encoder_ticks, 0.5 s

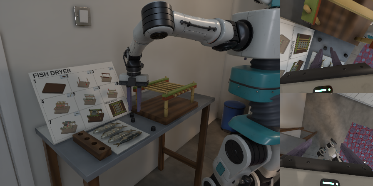R joints 101 66 -78 126 -72 105 -68, 340 -272 263, 0 0 -100, -77 -64 0, 128. L joints 64 112 -87 115 90 -67 -26, 240 539 70, 0 -1 -100, -49 -87 1, 32. Torso joints 378. Base. Camera -554 732 412, 92 -25 -31, -27 -96 0
3201,2804,1166,3478,1223,3248,1276,128,2776,3321,1060,3356,3074,1287,1752,32,378,0,0,2048

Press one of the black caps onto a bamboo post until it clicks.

3201,2804,1166,3477,1223,3248,1276,128,2753,3296,1013,3326,3053,1353,1754,32,378,0,0,2048
